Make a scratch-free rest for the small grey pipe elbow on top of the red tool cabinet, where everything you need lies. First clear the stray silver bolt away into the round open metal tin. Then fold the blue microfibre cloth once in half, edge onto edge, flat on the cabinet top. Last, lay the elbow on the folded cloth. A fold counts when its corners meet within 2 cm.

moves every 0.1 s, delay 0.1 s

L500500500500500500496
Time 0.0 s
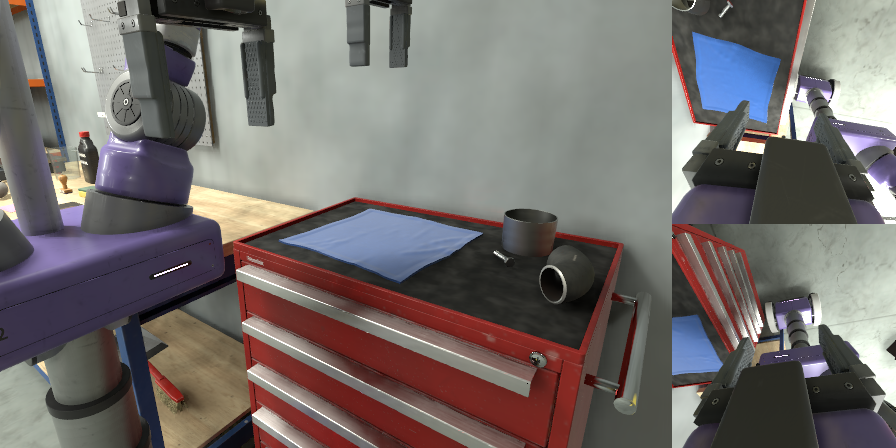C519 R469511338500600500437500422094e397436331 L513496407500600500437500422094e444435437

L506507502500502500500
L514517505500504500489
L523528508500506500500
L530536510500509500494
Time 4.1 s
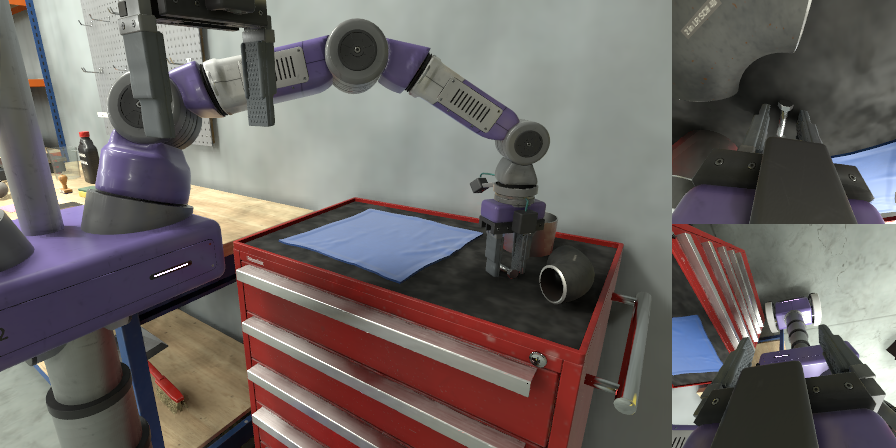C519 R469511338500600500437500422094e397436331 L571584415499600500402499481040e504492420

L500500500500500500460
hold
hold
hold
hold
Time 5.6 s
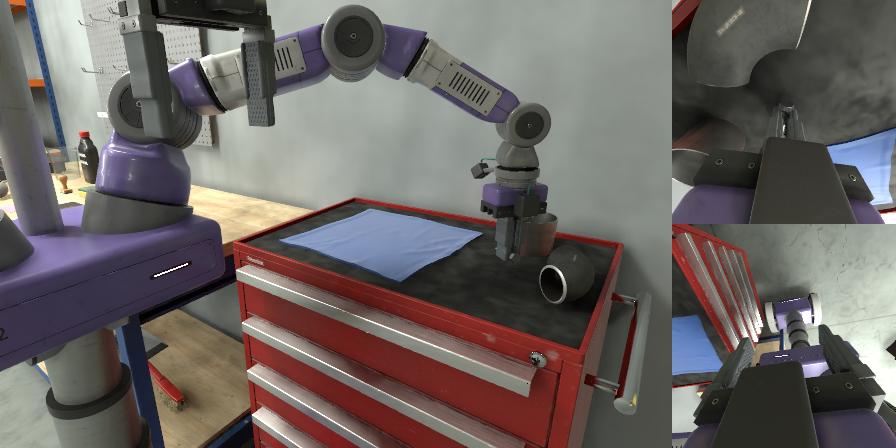C519 R469511338500600500437500422094e397436331 L572575416502600500402502479008e503486421

L518464527501492490500
L524477535501492489500
L527490540501492489500
L527502541501493490500
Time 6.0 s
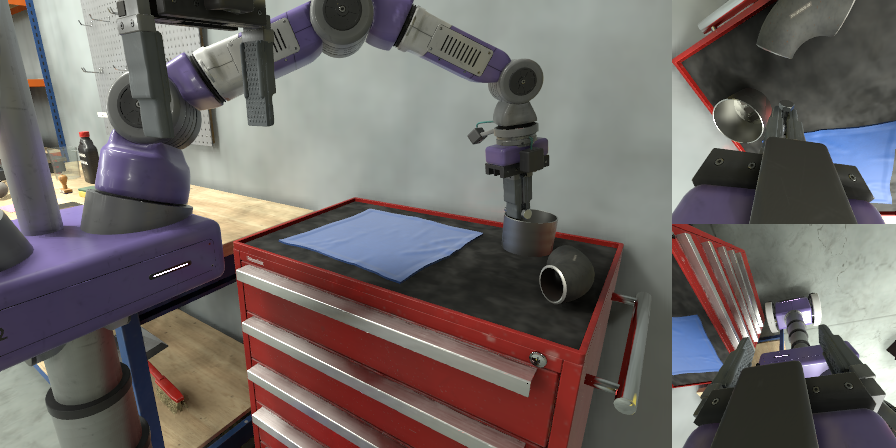C519 R469511338500600500437500422094e397436331 L582559429519598502407518467008e500480427

L527509538501494491500
L520517528501495493500
L514523516
L509526507500499498500
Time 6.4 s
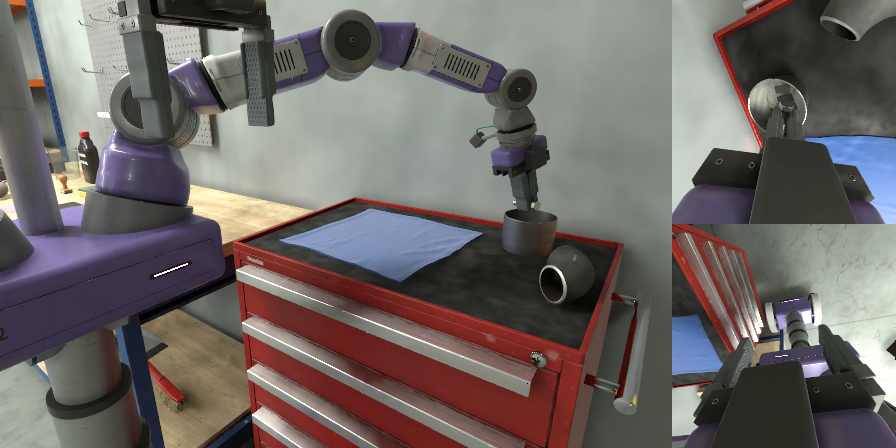C519 R469511338500600500437500422094e397436330 L591563442529596505413528460008e502488431

L506528502
L505526501
L504521500500500499516
L502512500
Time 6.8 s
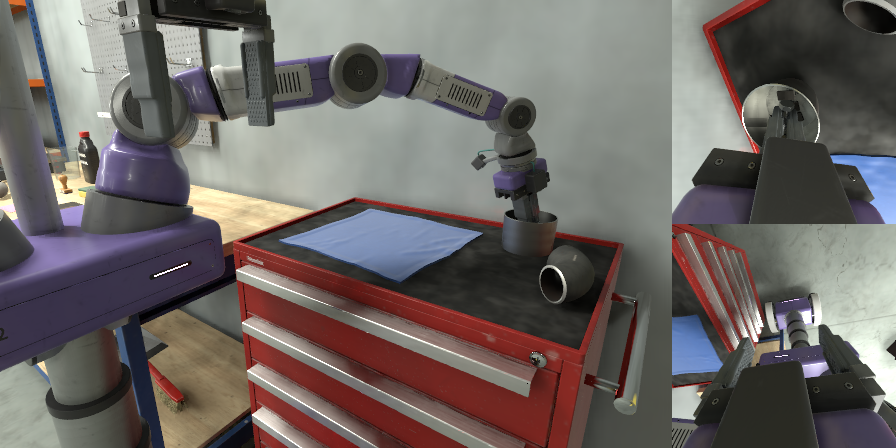C519 R469511338500600500437500422094e397436331 L594574444530595505414529459008e505501431

hold
hold
hold
hold
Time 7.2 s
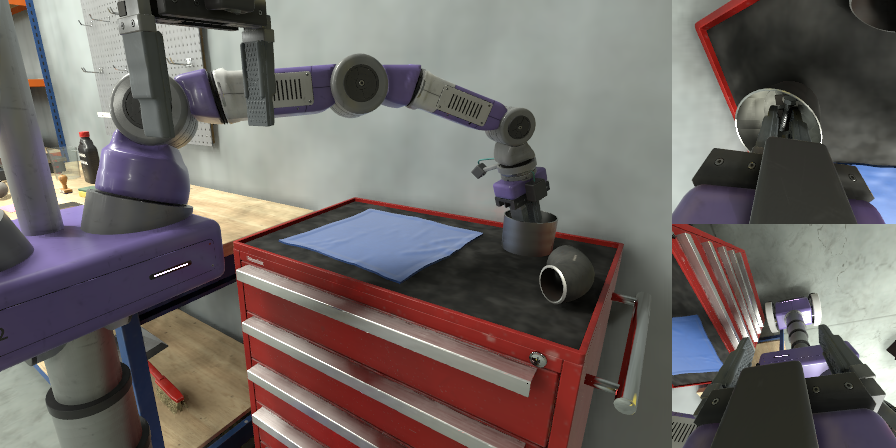C519 R469511338500600500437500422094e397436331 L595577444531595505414530459024e505503431

hold
hold
R506506508500495499496 L497486500
R513514518500490497490 L495472500
R518520526500487496500 L493464501500497500500
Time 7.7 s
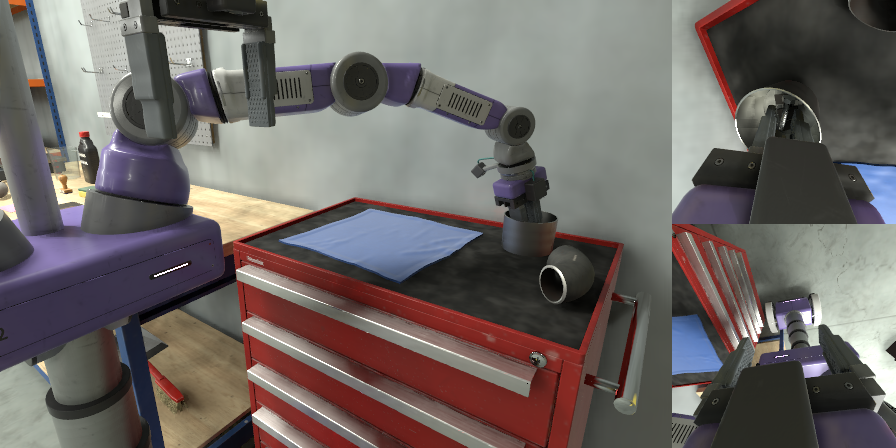C519 R470512339501600500439500421094e398436331 L594575444531595505414530459024e504500431

R521523530501484496493 L490466501499494501500
R523524532501482495500 L491475503498489501500
R524525533500482495494 L492487505497484501500
R524525534500482495500 L493493506496481501500
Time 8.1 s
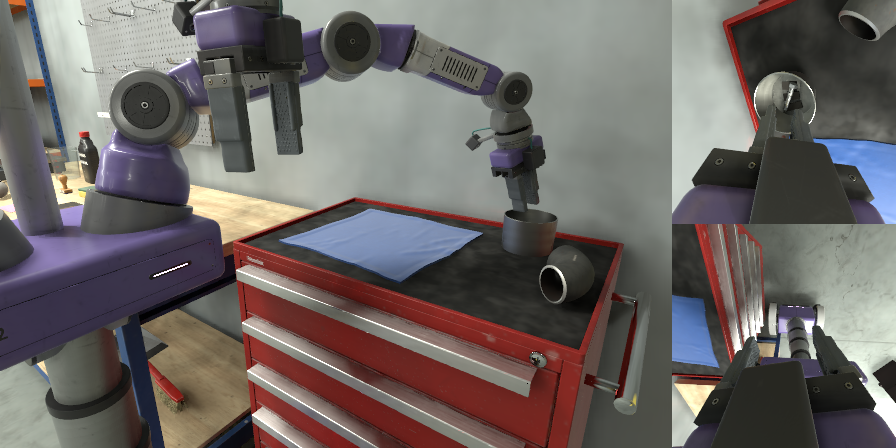C519 R481523353507600502462504407072e410440336 L590561445530595507419529448024e501486431

R523525534501482495493 L493495508496481501500
R523525533501483494500 L492496509497481502500
R523525533501483494494 L491497507497482502500
R523525533501482495500 L491499507496482501500
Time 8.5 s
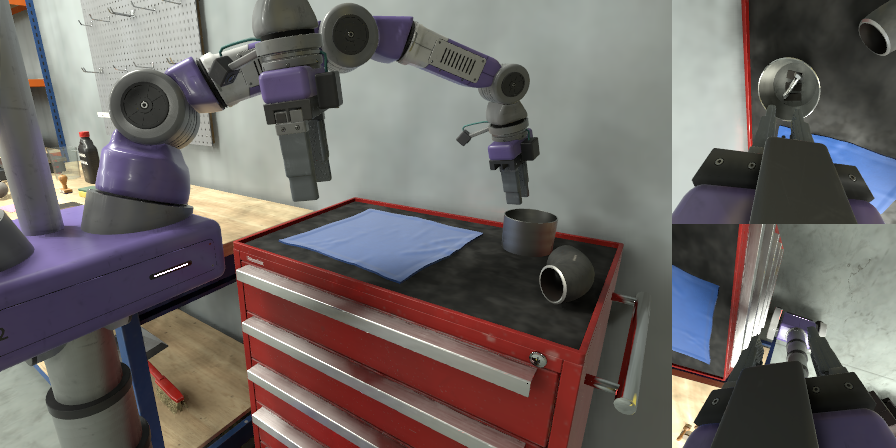C519 R491534367514599505488506401059e421447341 L587559449525596510437524426024e501484431

R523525533501482495493 L490500509496481501500
R523525533501482495500 L490500509497481501500
R523525534501482495494 L490500508497482501500
R523525533500483494500 L491500508497482501500
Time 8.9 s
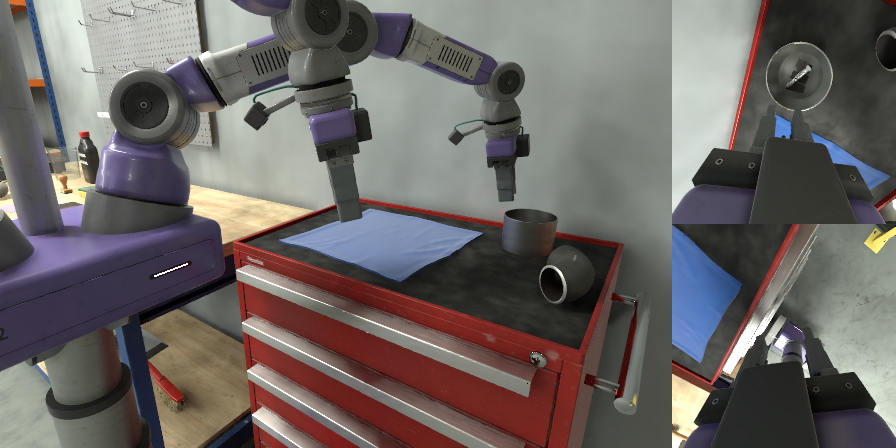C519 R501543379518598509512507401052e429454344 L584559452522597511457520412024e500482431

R523525534500483494493 L491501508497481501500
R523525534501482495500 L491502508496481501500
R523525533501482495494 L491502507496482501500
R523524532501483494500 L492503507497482501500
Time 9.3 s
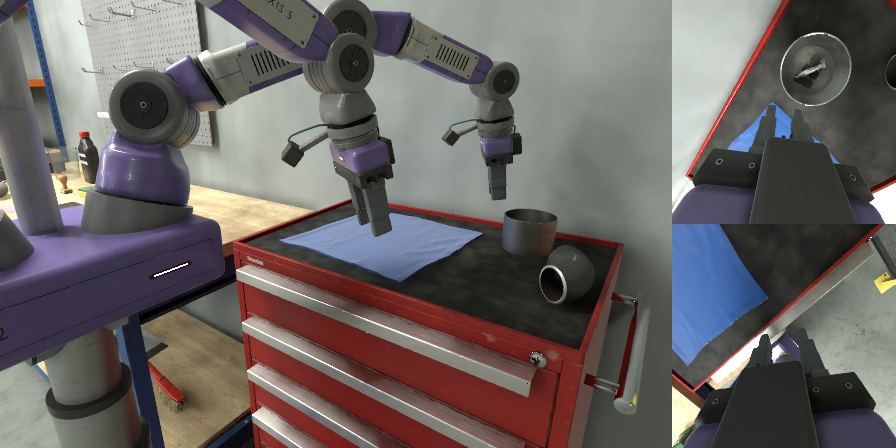C519 R511554394522596515538506408039e439466351 L580559455517598511483514403024e500482432

R522524534501482494494 L492504506497482501500
R522525533501482495500 L493506505496481501500
R520527530500483495500 L493507505496481501500
R516528523500487496500 L494508505497482501500
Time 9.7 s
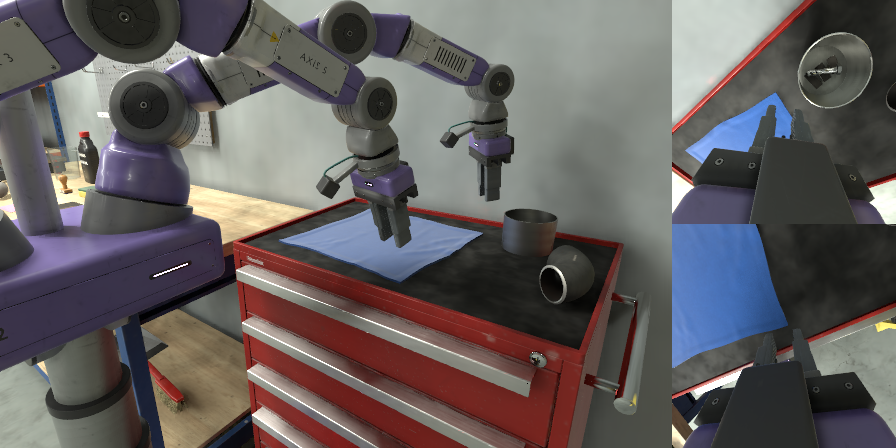C519 R521565408524594522562503421027e447483358 L577561458513599510510509401024e500483433

R511528516501492497500 L494508504497482501500
R506527508 L495509503497481501500
R503523504500499499497 L496510503496481501500
R501513501 L496511503496482501500
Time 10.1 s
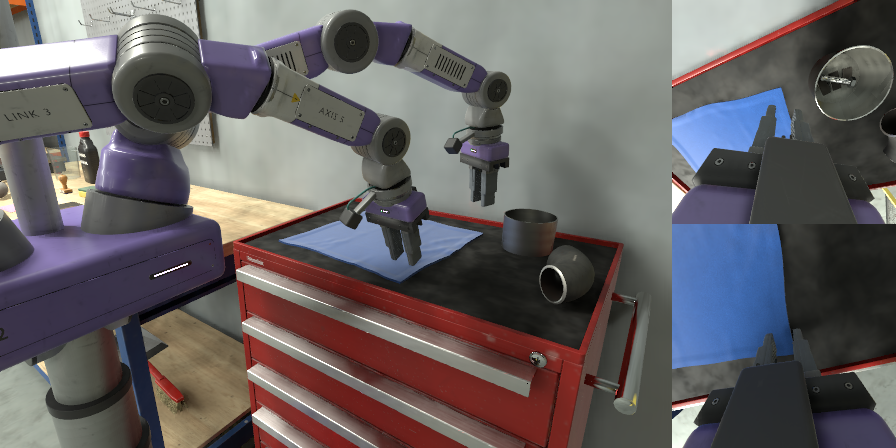C519 R526577415525593526572500430027e450499365 L574564460508599509537505407024e501485433

L497511502497482501500
R500500499 L497511501497482501500
L497512501497482501500
L497517502498486500500
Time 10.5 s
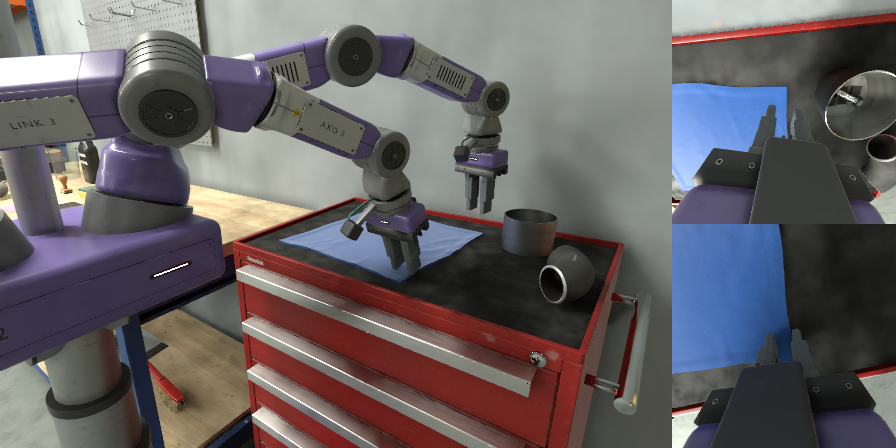C519 R527580415525593525572500431024e450502366 L573569461505600505561501421024e502490435

L498522502498492500500
L498525501499497500500
L499523501
L500514500500500500500
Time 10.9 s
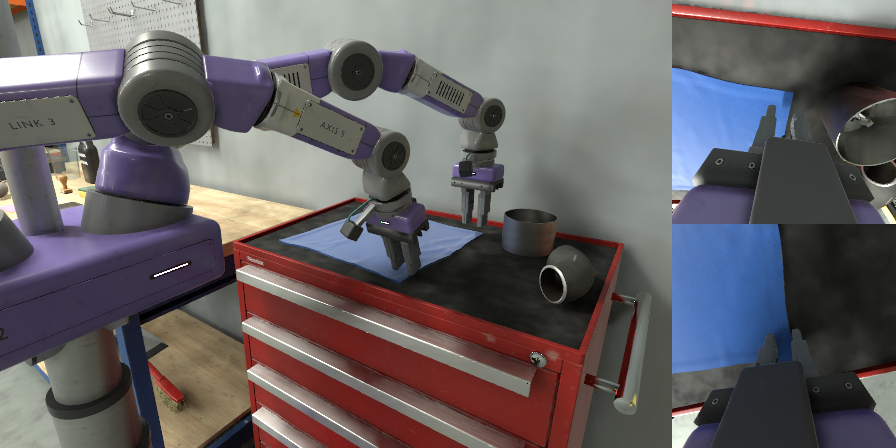C519 R527580415525593525572500430024e450502366 L572578462504600503572500430024e503496436

hold
L500500500
hold
hold
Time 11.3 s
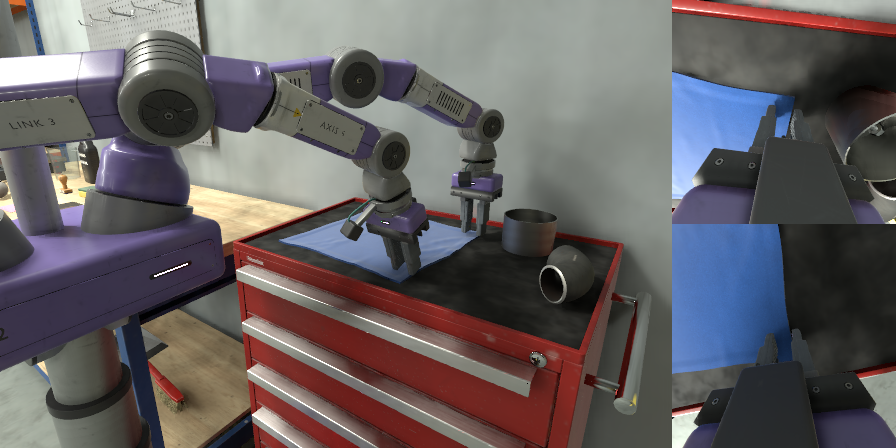C519 R527580415525593525572500430024e450502366 L572582462504600503572500430024e503498436

hold
L500499500
R500499501 L498499502
R500499502 L495500505
R500500502
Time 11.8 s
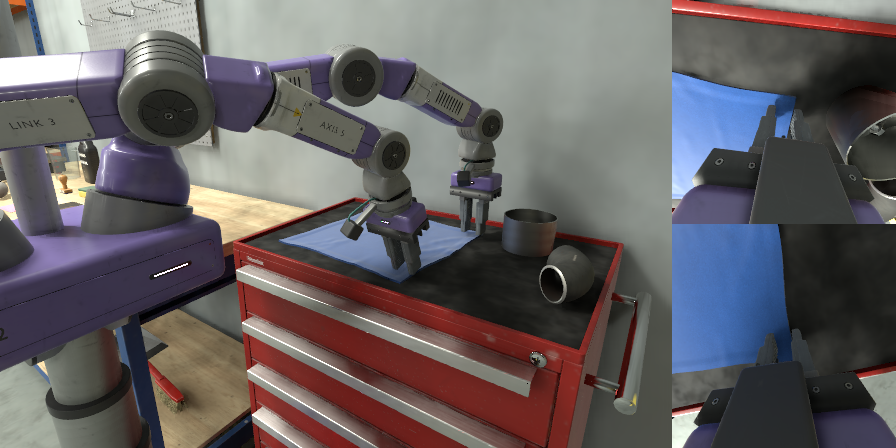C519 R527580415525593526572500430024e450502366 L571581463504600503572500430024e503497436

L499500502
L500500500
hold
hold
hold
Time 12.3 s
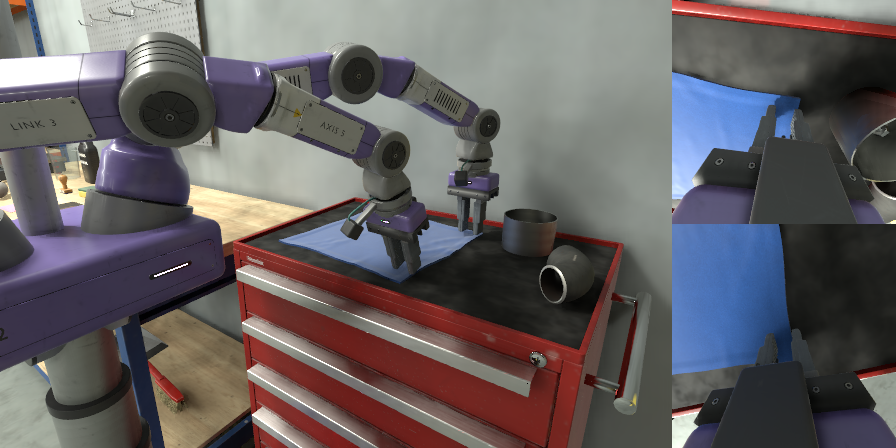C519 R527580416525593526572500430024e450502366 L570581463504600503572500430024e503496437

R500503500 L500503500501500500500
R500508500501500500500 L501507500
R500510500 L501510500
R500509500 L500509500
R500508500 L500507500
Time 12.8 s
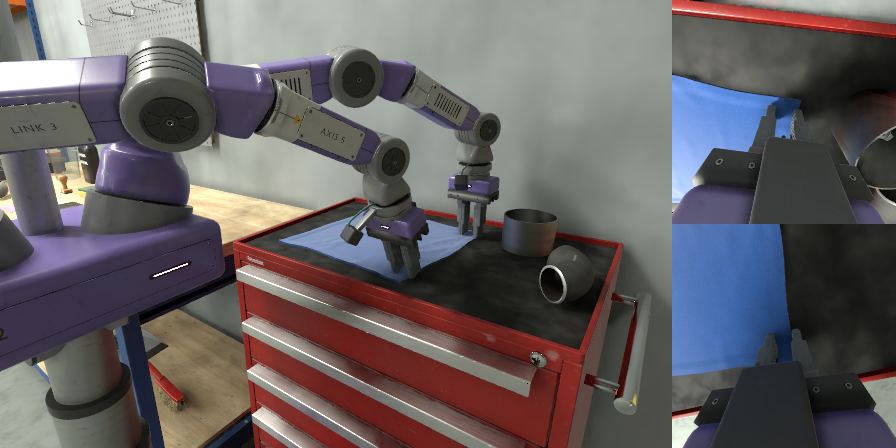C519 R527582416525593526572500430024e450504366 L571584463504600504572500430024e503498436

R500507500 L500507500
R499506501499500501492 L499506501500500501490
R498505502 L498505502500500501490
R497505503499500500490 L497505503500500500490
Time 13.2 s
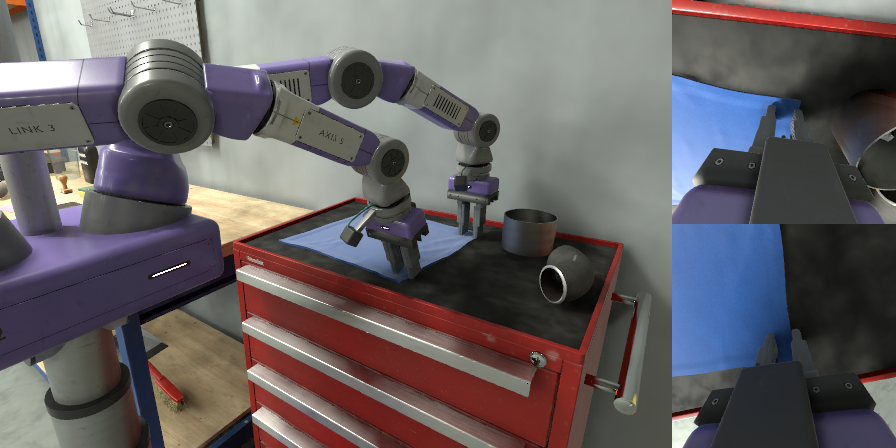C519 R527582416525593527572500430024e450504366 L571584463504600504572500430024e503498436

R496505504 L496505504
R496505503500500500493 L496504503500500500493
R496504503500500501493 L496504503500500501493
R497505502 L498505502
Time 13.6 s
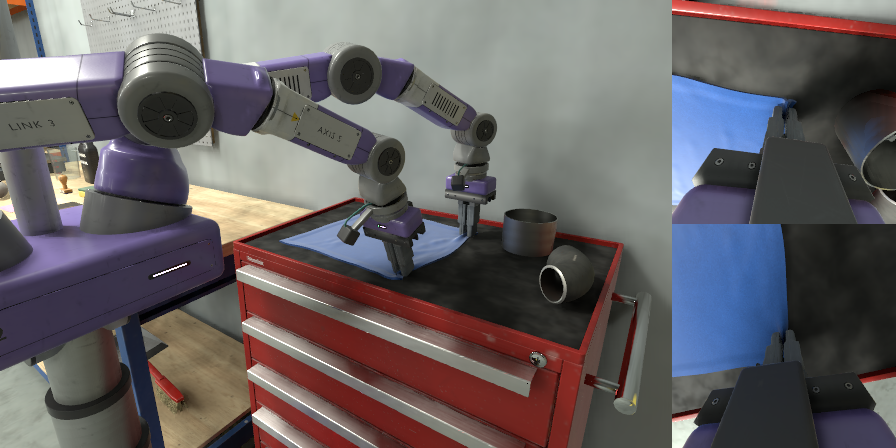C519 R526582417526593526572500430005e450502366 L569583465504600505572500430006e503496437

hold
L498504502
hold
hold
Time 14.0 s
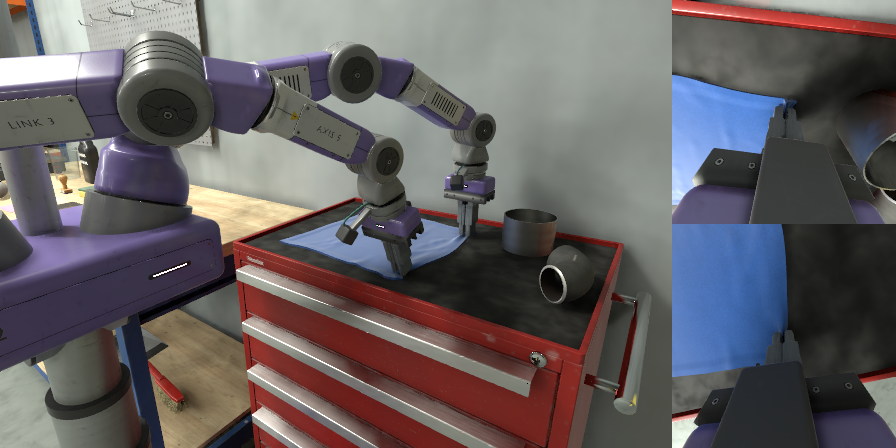C519 R525582417526593526572500430005e450502366 L569583465504600504572500430005e502496437

hold
R498492501 L499492501
R497478501 L498477500
R497461500 L499461499
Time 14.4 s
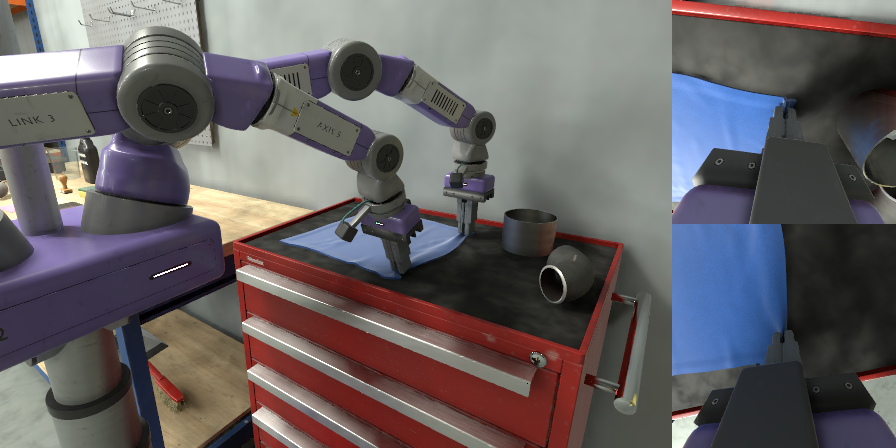C519 R525580418525593526572500430004e450501366 L569581465504600504572500430005e502495437

R496452499 L498452498
R496448499 L497449498
R496450500 L497450498
R494452503 L495452501
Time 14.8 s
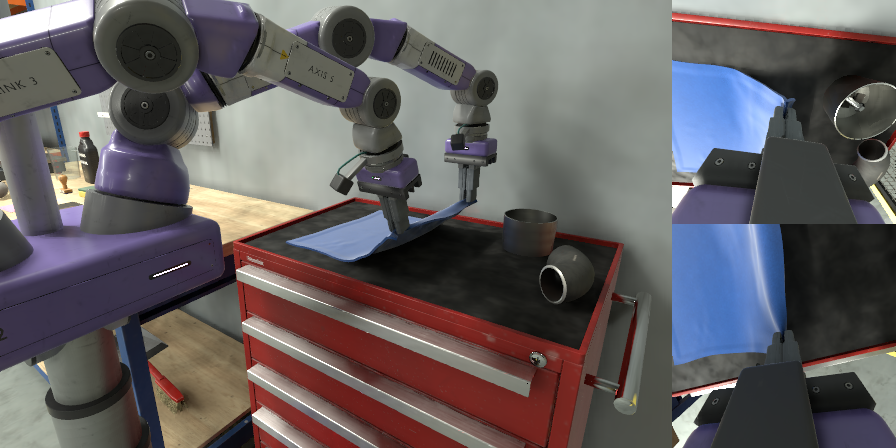C519 R523557417525593526572500430004e446485364 L568558464504600505572500430005e498480435

R489458507 L490458505
R481480514 L481480514
R474504521 L475505522
R473520525 L473520525
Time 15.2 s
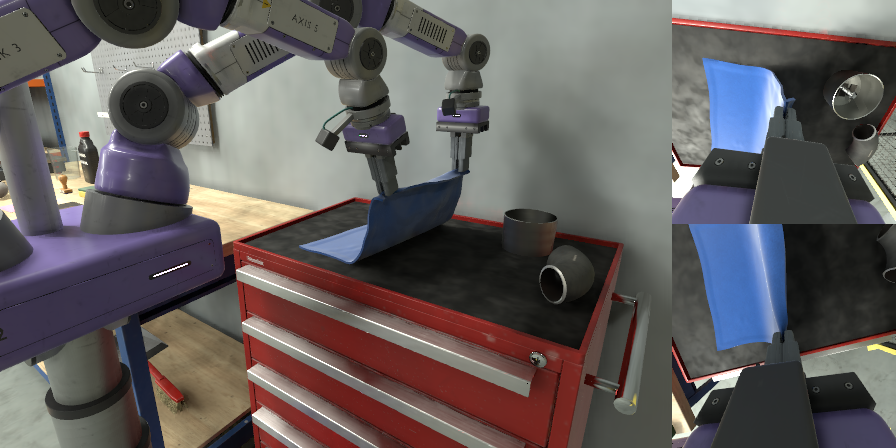C519 R517547422525593526572500430004e443477364 L562548468504600505572501430005e494472436

R474523525 L474523525
R474524523 L474523524
R473523523 L474523523
R473524524 L474524523
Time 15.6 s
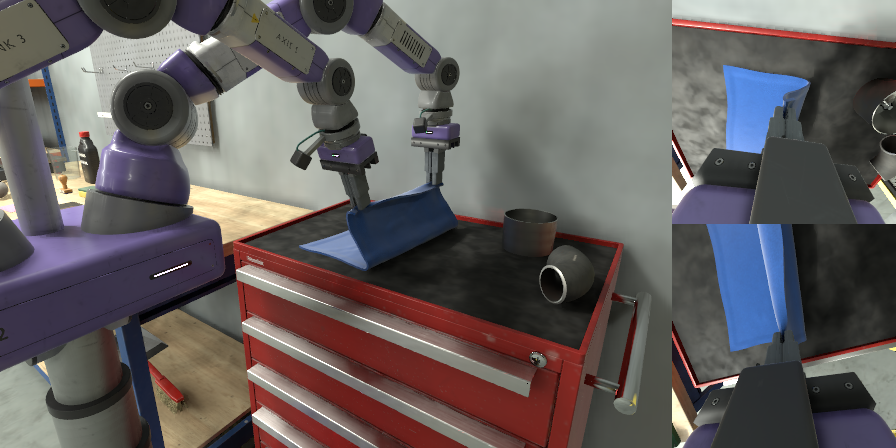C519 R506557433525593526572500430004e440474369 L551558479504600504572501430005e490469441

R475523523 L475523523
R480519519 L479519519
R485514513 L485513514
R492507506 L492507507
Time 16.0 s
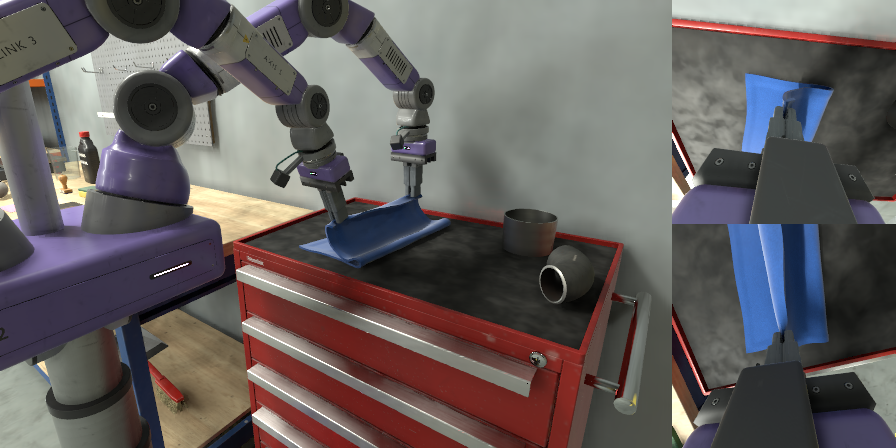C519 R496566443525593526572500430004e437475379 L541567489504600504572500430005e488470448

hold
R500500500
hold
hold
L500500500e496499505
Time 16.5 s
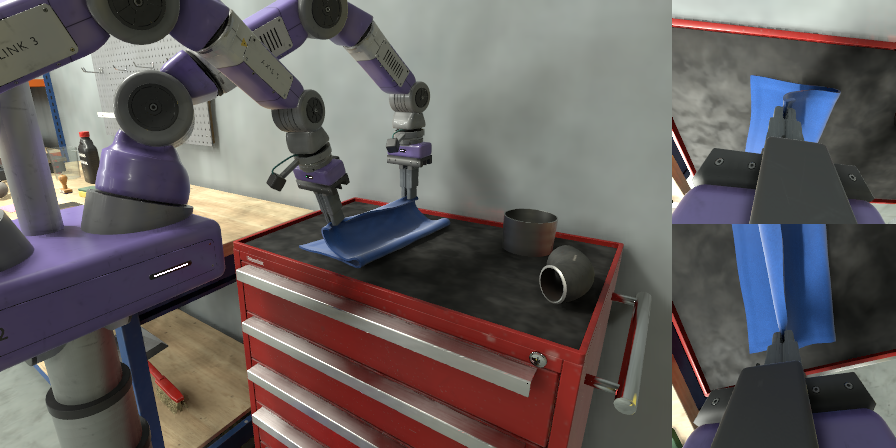C519 R495567443525593526572500430004e437475379 L540568490504600504572500430005e488470448

Le493499511
Le491499513
Le491500513
Le491500513
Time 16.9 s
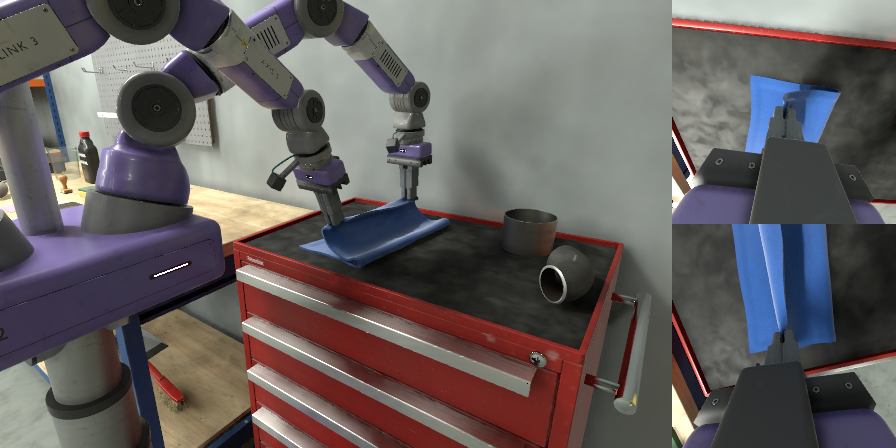C519 R495567443525593526572500430004e437475379 L540568490504600504572501430005e485469452

L500500500e491501513
Le491501513
Le491502513
Le491503513
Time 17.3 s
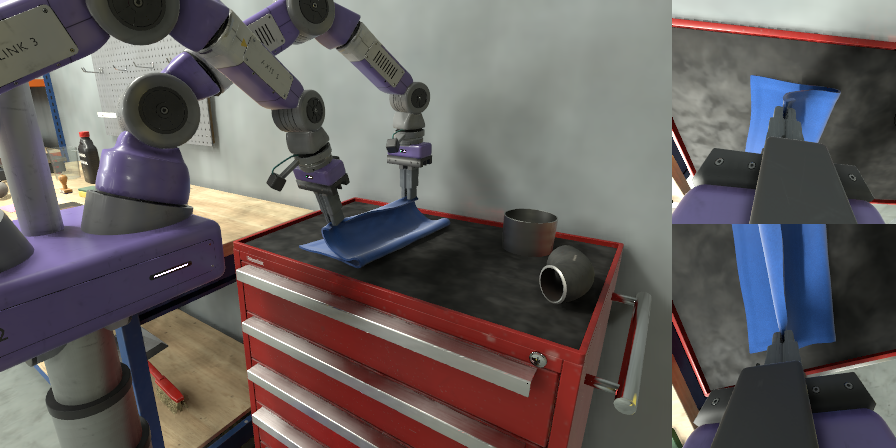C519 R495567443525593526572500430004e437475379 L540568490504600505572501430005e482470457

R499501500 L499501500e491504513
R495506505 L497506504e494506512
R490513512 L494513509
R487518517 L492519512
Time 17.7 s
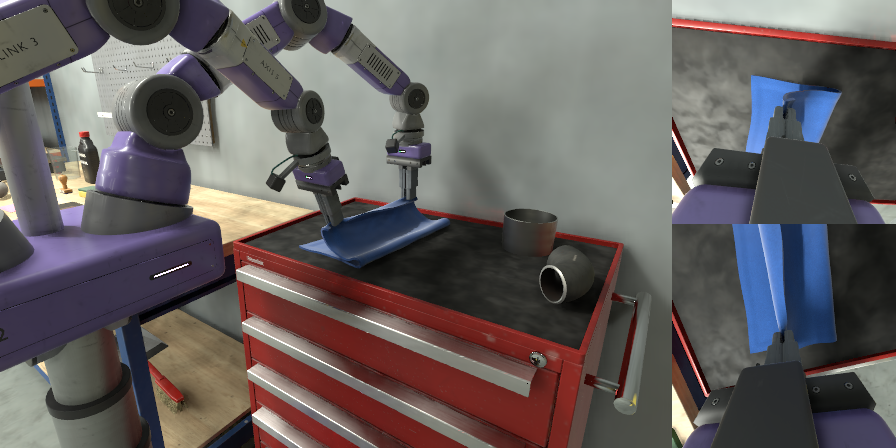C519 R494568444525593526572500430004e437475380 L540569490504600505572501430005e478471463

R486519518500500499500 L490520514
R487518515 L491518512
R488516513 L492515510500499499500
R492510508 L496510506e496507508
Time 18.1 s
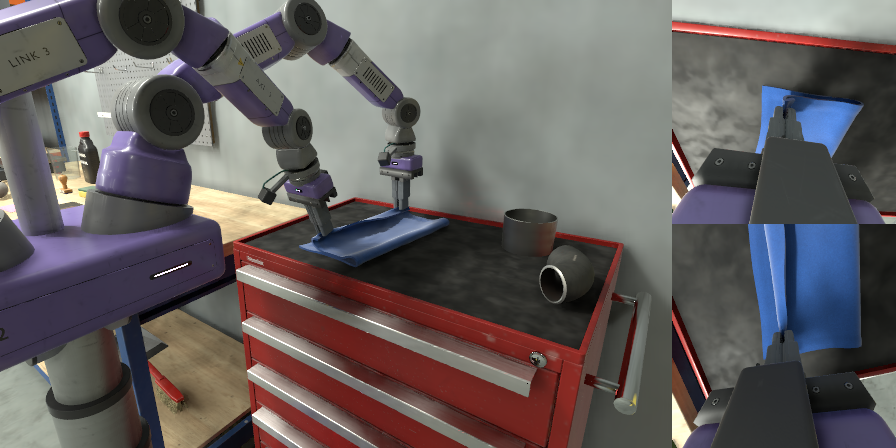C519 R488576452526593526572500430004e434480389 L536577496504600504572500430005e478476467

R497504503 L498505503500500500500e494506509
Le494505509
L500499500e492504509
R500499500500500500536 L500500500500500500535e493505509
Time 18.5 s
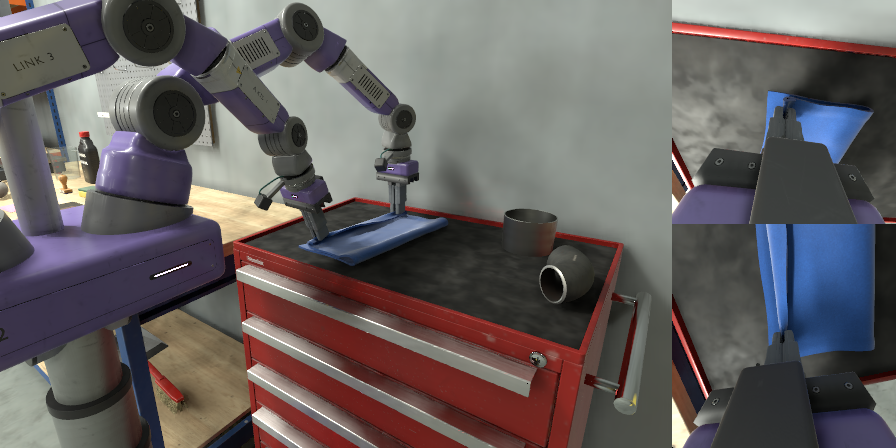C519 R487578454526593526572499430004e434481390 L535579497504600504572500430005e476478470

R499500501 L499500501e495503506
R497500503 L498500503
R495500504 L496500504
R495499504 L495500504
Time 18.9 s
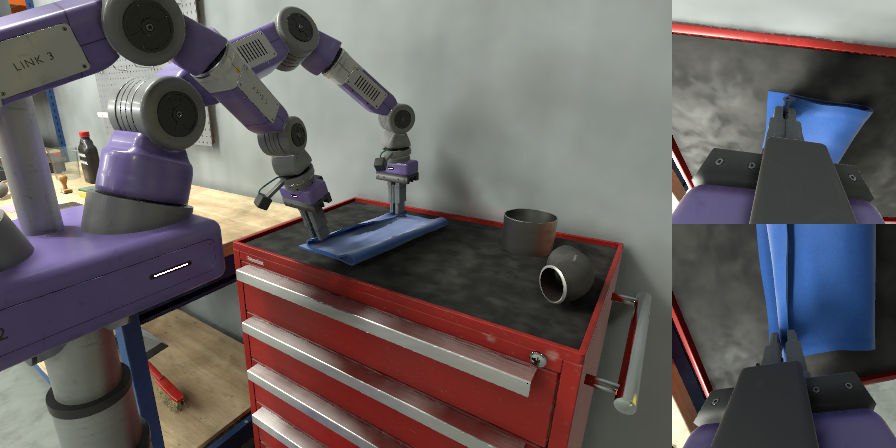C519 R487578454526593526572499430018e434481390 L535579498504600504572500431008e474479473

R497500503 L497500503
hold
hold
hold
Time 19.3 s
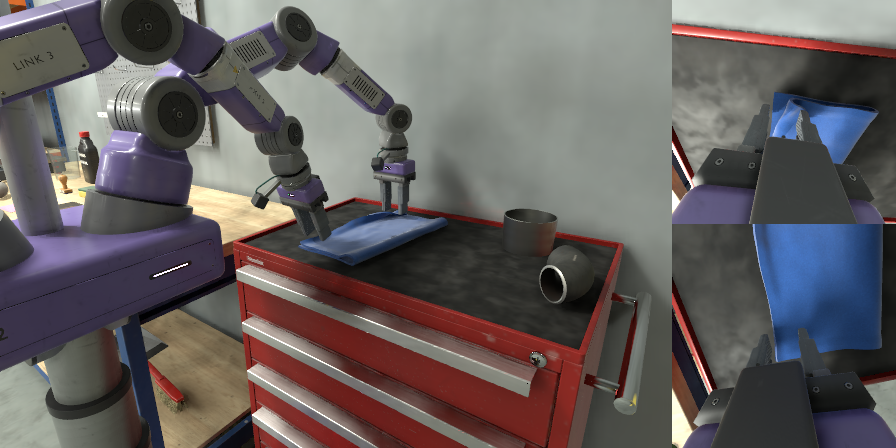C519 R485578455526593526572499430040e433481391 L533579499504600504572500431040e473479473

R501486499 L501486499
R505474495500501500500 L505473495500500500505
R517473482500506502500 L517473482501499499500
R527482468500511504500 L529482469501499498511
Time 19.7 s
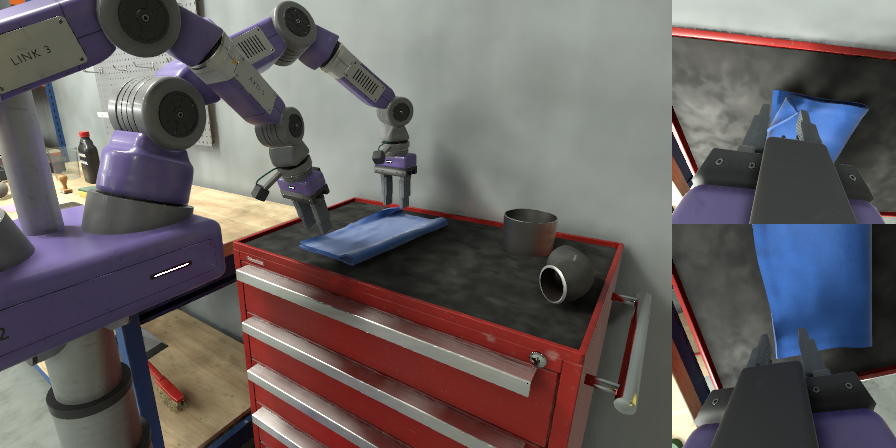C519 R486572455526593526571499430040e432477389 L534574499504600504572500431040e473476472

R529487457500514504500 L535488461501498497500
R521490452500515504500 L535491459501498497516
R505492449500515504500 L530492456501498497500e515498483
R493492447499514504500 L526493453501498497505
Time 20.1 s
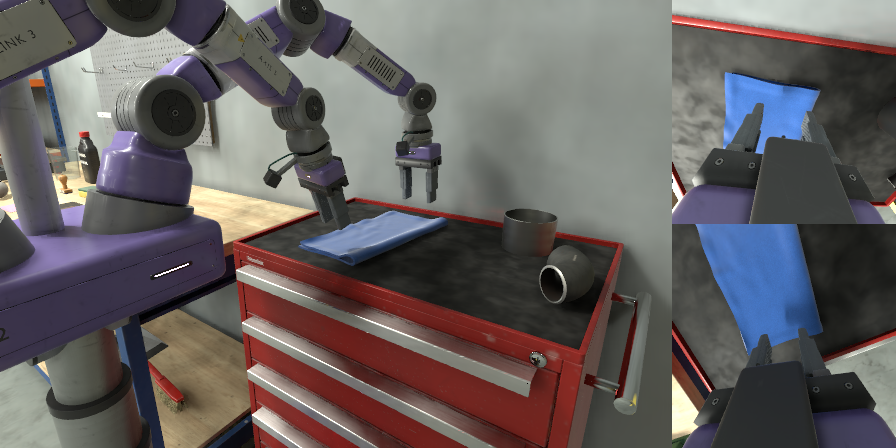C519 R496566437525594521557503418040e436472379 L547568483508600506574498432056e479473464

R487493447499513504500 L525495452501498497500
R486494447499513504500e491473471 L526495452502499497506
R485494447499514504500 L525496452502499497500
R485494448500514504500 L525495451501498497505
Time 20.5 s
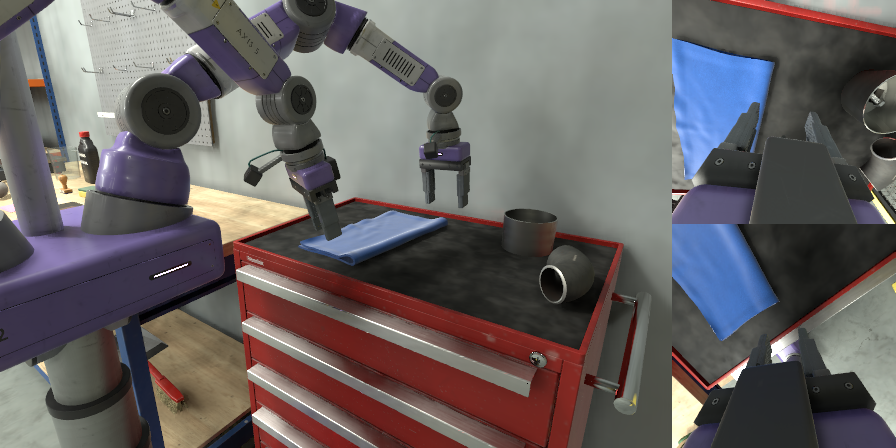C519 R491563415524596516539506408040e432461367 L558565462512599508575496434067e485472455

R484494448500513504500 L525495452501498497500
R485494447499513504500 L525495452501498497505
R485493447499513504500 L525495452501498497500e516509477
R485493448499513504500 L525495452501498497506
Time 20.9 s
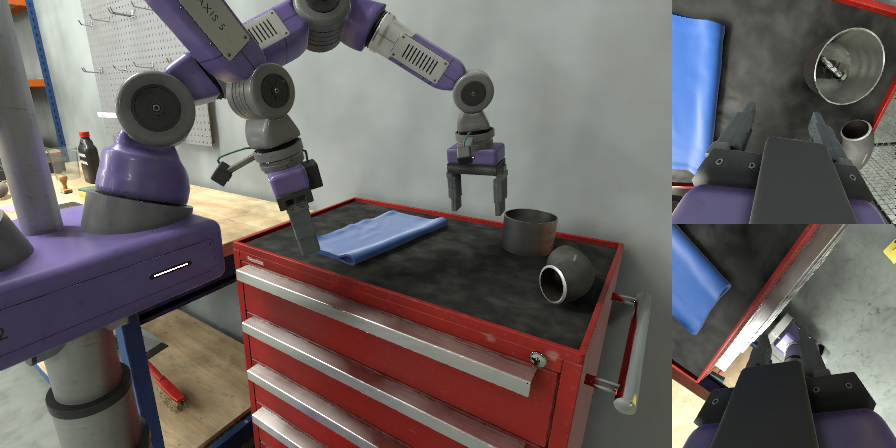C519 R483560392521597511519507402040e426451356 L568563441516598510577494436077e492473444

R485494448499514505500 L524495452501499497500
R485494448500514505500 L524495451501499497505
R485494447500513504500 L525495452501498497500
R485494447499513504500 L525496452502498497506
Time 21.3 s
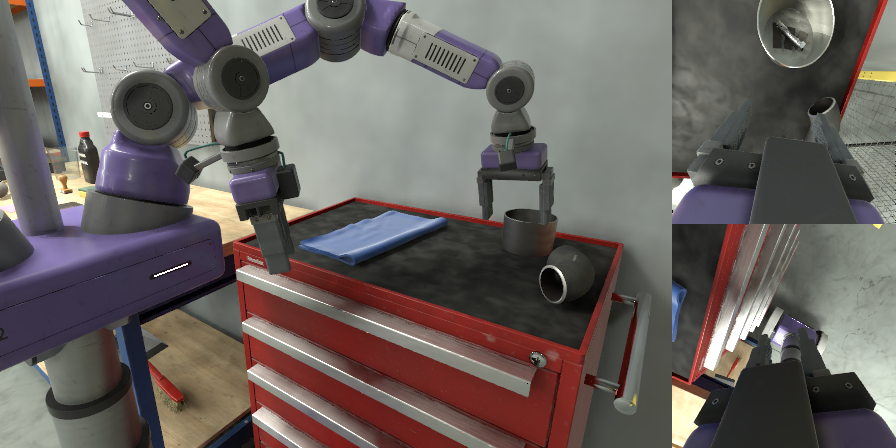C519 R476557370517598507498508400040e419445344 L578561419520597511578491438088e498478432

R485494448499513504500 L524498453502498496500
R485493448499513504500 L522502457
R485493449499513504500 L515510471500499498500
R486494452500513504500 L507517486
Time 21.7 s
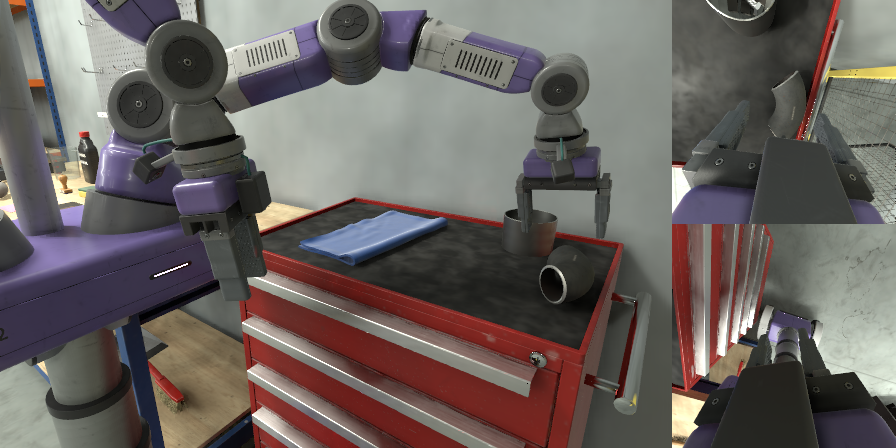C519 R469554348513599504478506403040e411442333 L587560399523596514579489440094e504489414

R488496462500510503500 L503512497
R491497474499507502500
R495498487 L500500501
R499500495
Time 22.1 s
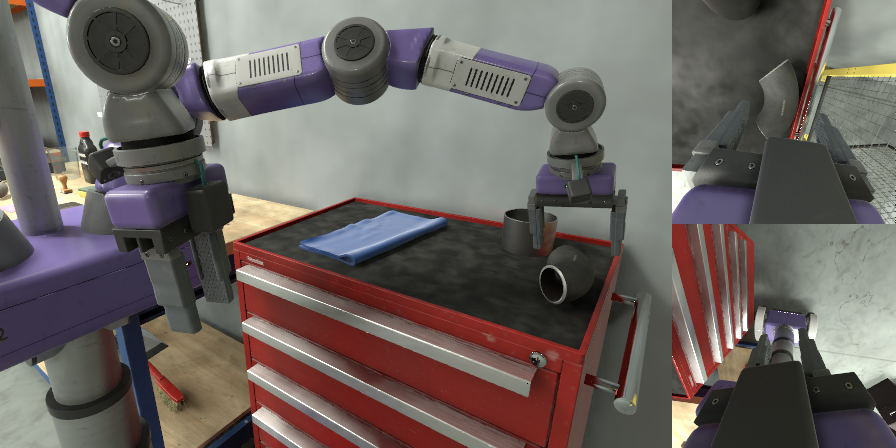C519 R463552330509600502463505407040e405440326 L589565395524596514580489441094e505494410

hold
R501500500
hold
hold
